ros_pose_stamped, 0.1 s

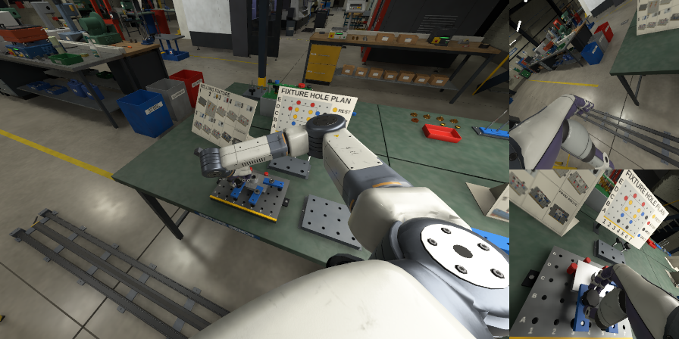R 541 -185 957, 0 1 -100, 37 -93 -1, 27, tips 15 26 124, 24 68 125, 6 67 125, -10 43 56, -22 42 51. L 411 463 1216, 0 0 -100, -100 0 0, 96, tips 15 12 123, 21 -106 124, 4 -106 125, -13 -107 122, -28 -104 102. Base. Head -28 47. Camera 120 -38 1496, 61 -32 -73, -47 -88 0
right_pose: {position: {x: 0.5411, y: -0.1847, z: 0.9565}, orientation: {x: -0.982, y: -0.188, z: -0.001, w: 0.003}}
right_gripper: {position: 0.0270}
right_thumb: {thumb_x: 0.0154, thumb_y: 0.0258, thumb_z: 0.1241}
right_index: {index_x: 0.0237, index_y: 0.0682, index_z: 0.1252}
right_middle: {middle_x: 0.0058, middle_y: 0.0674, middle_z: 0.1251}
right_ring: {ring_x: -0.0105, ring_y: 0.0434, ring_z: 0.0556}
right_little: {little_x: -0.0221, little_y: 0.0416, little_z: 0.0509}
left_pose: {position: {x: 0.4111, y: 0.4632, z: 1.2160}, orientation: {x: -0.707, y: 0.707, z: 0.000, w: 0.000}}
left_gripper: {position: 0.0960}
left_thumb: {thumb_x: 0.0150, thumb_y: 0.0120, thumb_z: 0.1231}
left_index: {index_x: 0.0211, index_y: -0.1057, index_z: 0.1242}
left_middle: {middle_x: 0.0040, middle_y: -0.1062, middle_z: 0.1253}
left_ring: {ring_x: -0.0126, ring_y: -0.1069, ring_z: 0.1215}
left_little: {little_x: -0.0282, little_y: -0.1044, little_z: 0.1022}
base: {forward: 0.0000, left: 0.0000, turn_left: 0.000}
head: {pan: -0.485, tilt: 0.813}

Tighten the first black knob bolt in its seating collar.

right_pose: {position: {x: 0.5430, y: -0.1842, z: 0.9574}, orientation: {x: -0.982, y: -0.188, z: 0.001, w: 0.001}}
right_gripper: {position: 0.0118}
right_thumb: {thumb_x: 0.0185, thumb_y: 0.0435, thumb_z: 0.1190}
right_index: {index_x: 0.0222, index_y: 0.0598, index_z: 0.1232}
right_middle: {middle_x: 0.0058, middle_y: 0.0595, middle_z: 0.1226}
right_ring: {ring_x: -0.0107, ring_y: 0.0437, ring_z: 0.0553}
right_little: {little_x: -0.0216, little_y: 0.0415, little_z: 0.0509}
left_pose: {position: {x: 0.4123, y: 0.4640, z: 1.2162}, orientation: {x: -0.707, y: 0.707, z: 0.000, w: 0.000}}
base: {forward: 0.0001, left: 0.0000, turn_left: 0.000}
